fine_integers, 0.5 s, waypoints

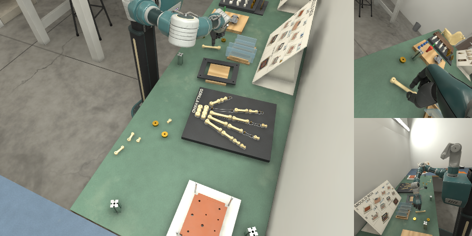R 299 126 48, 1 -1 -100, -50 86 -1, 1, tips 15 35 124, 16 59 125, 7 43 74, -10 40 66, -21 39 60. Base. Camera 845 -867 877, -38 47 -80, 79 62 -1
29934,12555,4788,-8157,30305,-138,147,1501,3478,12412,1568,5927,12528,651,4321,7437,-1015,4001,6595,-2128,3915,5956,0,0,0

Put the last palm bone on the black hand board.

29712,12943,4719,-8270,30198,-63,162,1490,3497,12407,1560,5907,12522,648,4323,7449,-1021,3993,6598,-2088,3917,5927,-5,-9,1
